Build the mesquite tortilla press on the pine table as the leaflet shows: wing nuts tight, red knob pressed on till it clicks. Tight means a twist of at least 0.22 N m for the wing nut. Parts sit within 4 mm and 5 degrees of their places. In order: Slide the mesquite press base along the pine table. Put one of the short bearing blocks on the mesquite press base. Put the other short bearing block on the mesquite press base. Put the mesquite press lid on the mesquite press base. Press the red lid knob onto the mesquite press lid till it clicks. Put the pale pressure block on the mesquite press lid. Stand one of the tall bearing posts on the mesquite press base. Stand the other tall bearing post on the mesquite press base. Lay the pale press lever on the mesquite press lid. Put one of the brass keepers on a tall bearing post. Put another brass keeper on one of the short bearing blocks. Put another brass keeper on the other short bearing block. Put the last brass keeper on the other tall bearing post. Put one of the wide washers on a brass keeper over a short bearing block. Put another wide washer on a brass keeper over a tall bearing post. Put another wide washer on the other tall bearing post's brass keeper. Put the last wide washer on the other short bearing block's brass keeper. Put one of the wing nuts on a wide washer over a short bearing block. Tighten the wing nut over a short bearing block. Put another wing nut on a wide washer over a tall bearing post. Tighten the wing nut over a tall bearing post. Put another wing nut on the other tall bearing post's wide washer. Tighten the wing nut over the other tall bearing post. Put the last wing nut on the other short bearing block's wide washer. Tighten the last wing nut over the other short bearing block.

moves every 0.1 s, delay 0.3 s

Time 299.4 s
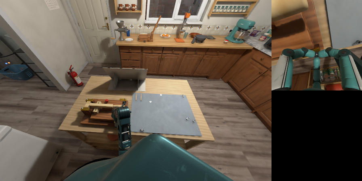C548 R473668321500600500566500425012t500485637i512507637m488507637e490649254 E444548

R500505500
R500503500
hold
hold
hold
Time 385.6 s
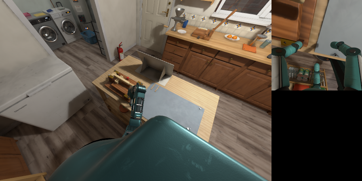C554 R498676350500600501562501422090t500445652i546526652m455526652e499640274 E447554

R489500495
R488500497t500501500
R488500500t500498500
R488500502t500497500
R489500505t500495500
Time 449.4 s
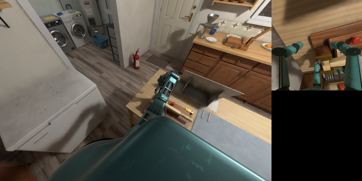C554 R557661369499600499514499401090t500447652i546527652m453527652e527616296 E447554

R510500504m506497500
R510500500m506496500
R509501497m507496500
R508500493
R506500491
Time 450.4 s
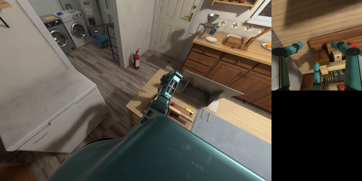C554 R563661370499600500513500401086t500447652i546527652m458524653e531612297 E447554

R492502490m494503500
R490502493m493504500
R489502497m492505500
R489501501m492505500
R489501505m492505500
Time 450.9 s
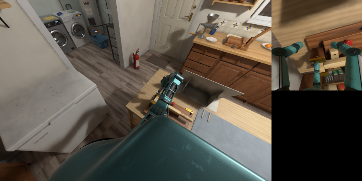C554 R562661365499600500513500401085t500447652i546527652m460523652e529617294 E447554

R490500508m493504500
R491500511m494503500
R493500512
R495500514m499501500
R499499513m502499500
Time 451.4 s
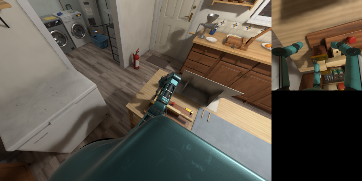C554 R558662365499600499514499401090t500447652i546527652m453527652e527618294 E447554

R502499512m504498501
R505499510m506497501
R508500508m507496501
R509500505m509495500
R510500501m509495500
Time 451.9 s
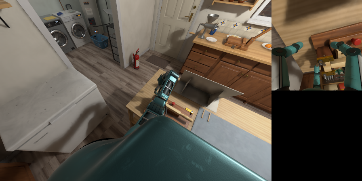C554 R557662371499600499514499401094t500447652i546527652m447530652e527614298 E447554

R509500497m509495500
R509500494m508495500
R507500492
R505501489
R503501488
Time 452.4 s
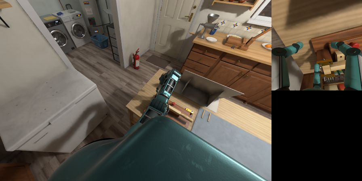C554 R561662373499600499513500401090t500447652i546527652m453527653e530610299 E447554

R502501487m501500499
R499501488m499501499
R496502488m496502500
R493501490m494503500
R491501492m493504501
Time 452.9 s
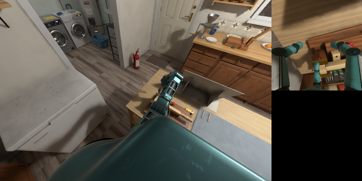C554 R564661368499600500513500401084t500447652i546527652m460523652e531613296 E447554

R489501496m491505501
R489502500m490505501
R490502502m490506501
Rm491505500
Rm493504500
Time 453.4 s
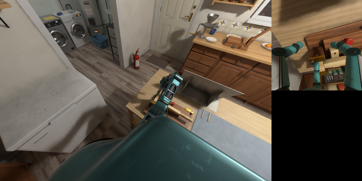C554 R561661364500600500513500401085t500447652i546527652m460523652e528618293 E447554

hold
Rm497502500
Rm498501500
R498499501m499501500
R496499504m499500500
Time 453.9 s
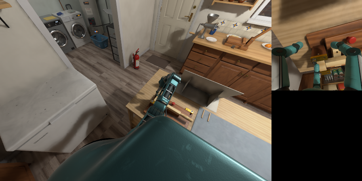C554 R559662365499600499514499401091t500447652i546527652m451528653e527619293 E447554

R494500508m500500499
R494500511m501500500
R495499512m501499500
R498499513m503499500
R501500512m504498500
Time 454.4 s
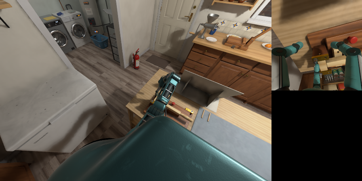C554 R558662366499600499514499401091t500447652i546527652m451528653e527618294 E447554

R504499511m505497500
R507499509m506496500
R509500506m507496500
R510500503m508496500
R510500500m507496500
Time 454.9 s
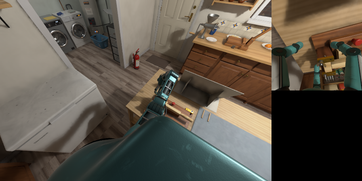C554 R557662371499600499514499401092t500447652i546527652m450529652e528614298 E447554

R509500497m507496500
R508501493
R506500490
R505500488m502499500
R503500488m500500499
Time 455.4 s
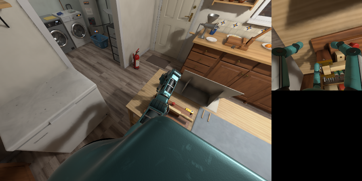C554 R562662373499600499513500401088t500447652i546527652m456525652e530610299 E447554

R501501488m499501500
R498501488m497502500
R495501489m495503500
R492502491
R490502494m493504501
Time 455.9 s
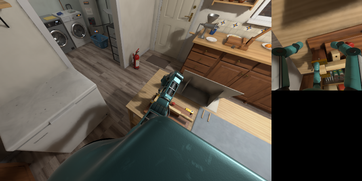C554 R564662368499600500513500401085t500447652i546527652m460523652e530614296 E447554

R489501497m492505501
R489501501m491505501
R489501505m491505500
R490501509
R492500511m495503500
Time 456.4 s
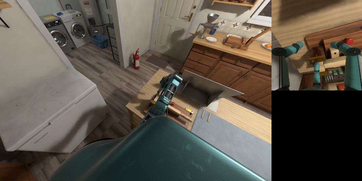C554 R561662364499600500513500401086t500447652i546527652m458524652e528618293 E447554

R494500512
R495499513m499500500
R498499513m502499500
R502499513m504497500
R506499511m506496500
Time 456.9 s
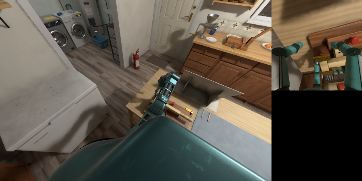C554 R557662368499600499514499401093t500447652i546527652m449530653e527617295 E447554

R508500508m507496500
R510500504m509495500
R510500500m509495500
R509500497m509495500
R508500494
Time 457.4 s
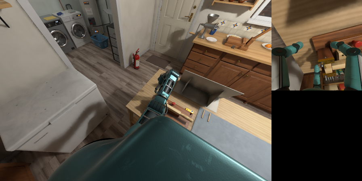C554 R559662373499600499514499401093t500447652i546527652m449530652e528611299 E447554

R506500491m505497500
R505500489m503498500
R504501488m501499500
R502501488
R499501488m498501500
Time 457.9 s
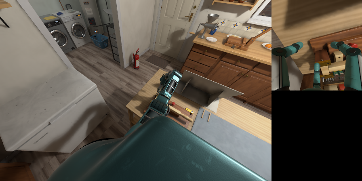C554 R563662371499600500513500401087t500447652i546527652m457525652e530611298 E447554

R496501488m496502500
R493501490m495503500
R490502492m493504500
R489501497m492504500
R489501500m491505500
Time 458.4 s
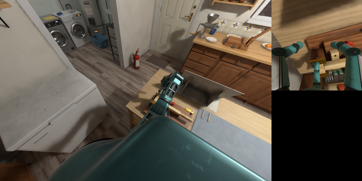C554 R563662366499600500513500401084t500447652i546527652m460523652e530616294 E447554

R490501504m491505500
R490501507m492505500
R491500511
R493500512
R495499514m498501501
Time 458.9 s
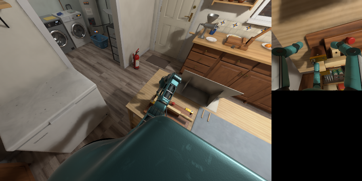C554 R559662365500600499514499401088t500447652i546527652m456526652e527619293 E447554

R498499514m501499501
R501499513m504498501
R504499511m506496500
R504497507m508495500
R503493504m510494500
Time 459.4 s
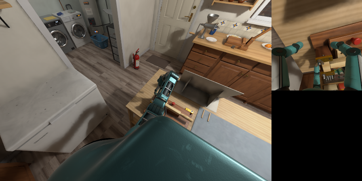C554 R557662370499600499514499401095t500447652i546527652m447531652e527615297 E447554

R501488503m511493500
R501485502m512493500
R502489501m512493499
Rm506496499
Rm499501500
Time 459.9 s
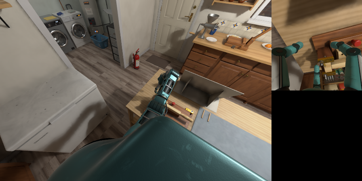C554 R558660372499600499514499401094t500447652i546527652m448530653e528612299 E447554

Rm496502500
R499499499500498499500t500503500i497498500m503499500
R495499495500490499500t500508500i492496500m509495493
R491500489500482500500t500512495i489494495m510494492
R490501485500475501500t500512491i490494491m510494487
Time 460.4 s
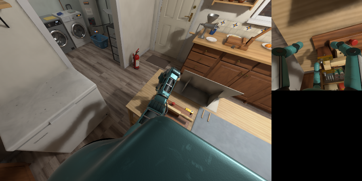C554 R558658372499600499514500401087t500447652i546527652m457525652e528612299 E447554

R489501483500472501500t500511487i490494487m510494490
R488500483500471500500t500512489i490494489m504498494
R487501483500472500500i496498493m503498497
R489502485500476500500i497498497m502499499
R492504489499481501500i500500499
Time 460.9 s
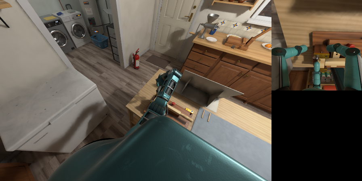C554 R554658367500600500545500411055t500463643i532518643m471517639e528614296 E447554

R496510493499489501500t500499503i493496496m509495496
R499515497t500494503i498499500m501500500
R500519499t500501498m501500500
R500518500t500502497m497502502
R499511500
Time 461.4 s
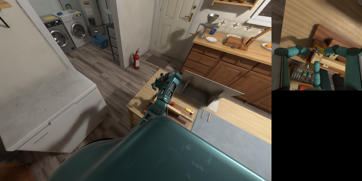C554 R550660360500600500575500434040t500471638i525515636m476514636e528617295 E447554

hold
hold
R500500500
Rt500503500i498499500m503498500
Rt500506500i496498500m505497500
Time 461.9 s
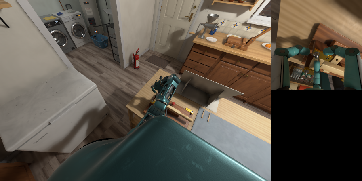C554 R550666360500600500575500434040t500471636i524514636m476514637e528618294 E447554

Ri496497500
Rt500504500i496497500m505497500
Rt500503500i496497500m505497500
Rt500503500i496497500m505497500
Rt500503500i496497500m505497500
Rt500498500i496497500m505497500
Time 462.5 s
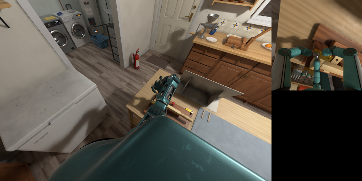C554 R550667360500600500575500434029t500477636i520512636m481511637e528618294 E447554

Ri496497500m501500500
Ri496497500
Ri496497500
Ri495497500
Ri495497500m500500499
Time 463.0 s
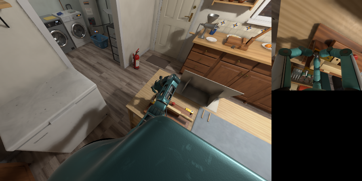C554 R549666360500600500575500434020t500478637i514508637m486508637e528618294 E447554

Rt500508496i493496494m509495494
Rt500514493i486492487m516491488
R500500500500503500500t500517490i481489481m522487481
R500499500500510500500t500514491i480489481
R501499500500520500500t500512492i480488480
R502499500500529500500i480489481m520489482
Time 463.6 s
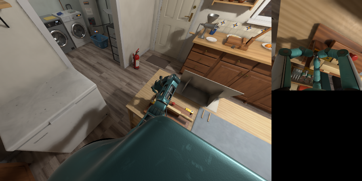C554 R549667360500600500575500434015t500481635i510506637m486508637e528618294 E447554

R501499500500534500500m520489482
R501499500501536500500i480489481m520490482
R501500500501533500500
R501499500500530500500i479489480m520490482
R501499500500526500500t500510493i479489480m520491482
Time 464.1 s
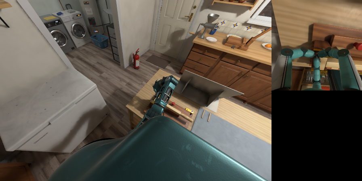C554 R550666360500600499545499411012t500484635i511507637m488507636e524623290 E447554

R501499500501522500500i479489480m520491482
R500499500501519500500i479489481m520491482
R500499500500517500500i479489480m520491482
R500499500500512500500i479489480m520492482
R500499500500506500500i479489480m520492482
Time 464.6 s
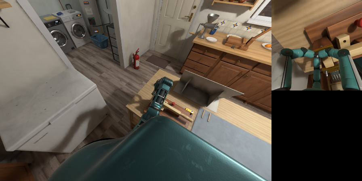C554 R550666360500600500496500400012t500484635i511507637m488507636e519628287 E447554

Ri479489480m521492482
Ri479489480m521492482
Ri479489480m521493482
Rt500505497i488494491m512496492
Rt500499500i499500500m501500500
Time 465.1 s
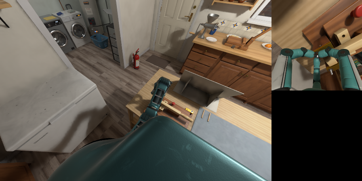C554 R549666360500600499480499402012t500484635i511507637m488507636e517629287 E447554

Ri501500500m499500500
Rt500498500i501501500m498501500
Rt500498500i501501500m498501500
Rt500497499i502501499m497502500
Rt500491500i510506499m492505500
Rt500488501i512507499m489506500
Rt500492501i509505500
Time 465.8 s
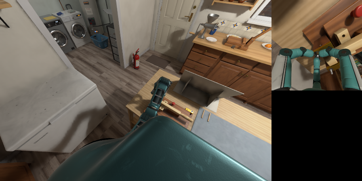C554 R550666360500600500479500402016t500481635i513508638m487508637e517629287 E447554

Rt500498501
hold
hold
R500500500500497500500
R500500499500490500500
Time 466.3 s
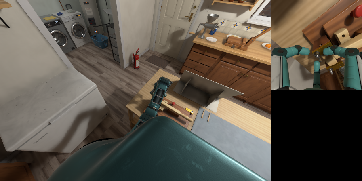C554 R550666360500600500479500402040t500471636i524514637m476514637e517629287 E447554

R500500499500480500500
R500500499500471500500
R500500500500462500500
R501500500500455501500
R500500501500453501500
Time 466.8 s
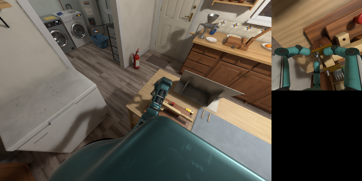C554 R550666360500600499499499400040t500471636i524514637m475514637e519628287 E447554

R500499501501456500500
R500499500501462500500
R500499500500468500500
R500499500500477501500
R500500500500489501500
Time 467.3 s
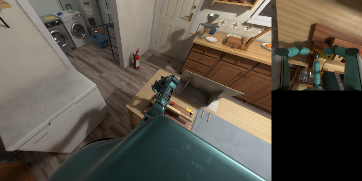C554 R549666360501600500569499427040t500471636i525514637m475514637e526621292 E447554

hold
hold
hold
Rt500506500i495497500m505497500
hold
hold
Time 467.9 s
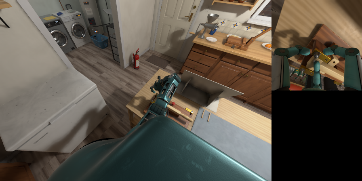C554 R549666360500600500585500448040t500471636i525514637m475514637e529615295 E447554

Rt500503500i495497500m505497500
Ri495497500m505497500
Rt500503500i495497500
Rt500504500i495497500m505497500
Rt500504500i500500499m505497500
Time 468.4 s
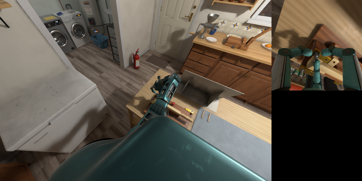C554 R549666360500600500585500448026t500478637i518511637m482511637e529615295 E447554

Rt500504500m505497500
Rt500504500m500500499
Rt500504500
Rt500505500
Rt500505500
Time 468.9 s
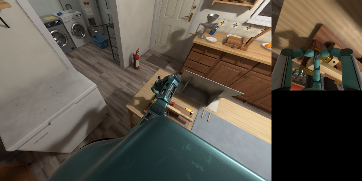C554 R549666360500600500585500448017t500483637i516509637m487507637e529615296 E447554

Rt500502498i495497498m505497497
Rt500507493i487493491m513492490
Rt500512489i481489485m520489483
Rt500514489m520488482
hold
hold
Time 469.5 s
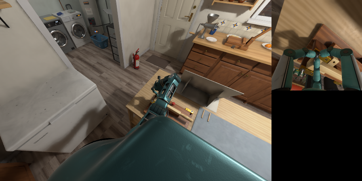C554 R549667360500600500585500448013t500487636i514508635m487508636e529615295 E447554

R499499501500507499500
R499499501500515499500
R499499501500525500500
R499499501500532500500
R499499501500534500500
R498499502501532499500i488493489
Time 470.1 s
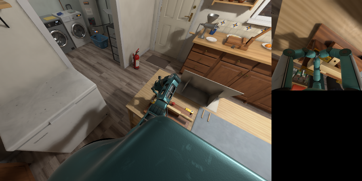C554 R550667360500600499580499440012t500487636i513508636m488507636e528617294 E447554

R498500503500529499500t500516488i489494491m518489482
R499500503500526500500
R499500503501523500500m518488482
R499500504501519500500m518488482
R499500504500515499500i490494492m518488482
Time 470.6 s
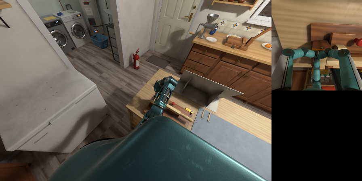C554 R550667360500600499538499408009t500485636i510506633m489507636e523625289 E447554

R499500504500511499500t500516487m518487481
Rm518487481
R499500505500503500500i491494493m517487481
Ri491494493m517487481
Ri491494493m517486481
